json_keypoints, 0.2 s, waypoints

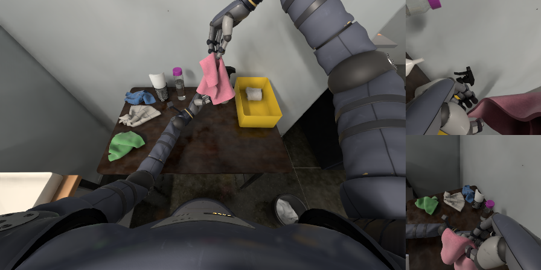R 576 -45 1071, -43 14 -89, 68 69 -22, 3, tips 18 40 122, 21 59 125, 5 58 124, -12 56 122, -27 57 109. L 620 -51 871, -3 -91 41, -100 3 0, 28, tips 15 -27 124, 21 -70 125, 4 -70 125, -13 -67 121, -28 -70 109. Base. Head 0 57. Camera 120 0 1300, 54 0 -84, 0 -100 0
{"right": {"points": [627.8, -61.5, 1177.7, 568.1, -53.1, 1073.3, 584.2, -36.8, 1068.0], "thumb": [17.9, 40.2, 122.3], "index": [21.1, 59.1, 124.7], "middle": [4.6, 58.2, 124.1], "ring": [-12.4, 55.8, 121.6], "little": [-27.2, 57.2, 109.3]}, "left": {"points": [623.3, 58.7, 822.0, 595.9, -50.1, 870.8, 643.9, -51.6, 870.7], "thumb": [15.3, -26.8, 124.0], "index": [21.0, -69.8, 125.4], "middle": [3.8, -69.8, 125.1], "ring": [-12.7, -67.3, 121.5], "little": [-27.7, -69.8, 109.0]}, "base": [0.0, 0.0, 0.000], "head": [0.002, 1.001]}

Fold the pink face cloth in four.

{"right": {"points": [627.8, -61.5, 1177.7, 569.3, -51.9, 1072.9, 583.0, -38.1, 1068.5], "thumb": [16.6, 47.6, 119.5], "index": [20.4, 54.7, 123.0], "middle": [3.8, 56.8, 123.3], "ring": [-12.4, 56.7, 121.6], "little": [-27.2, 57.1, 109.3]}, "left": {"points": [623.3, 58.8, 822.0, 597.3, -50.1, 870.8, 642.4, -51.5, 870.7], "thumb": [15.3, -30.4, 123.6], "index": [21.0, -67.0, 124.8], "middle": [3.8, -68.8, 125.1], "ring": [-12.7, -66.7, 121.5], "little": [-27.6, -69.1, 109.0]}}
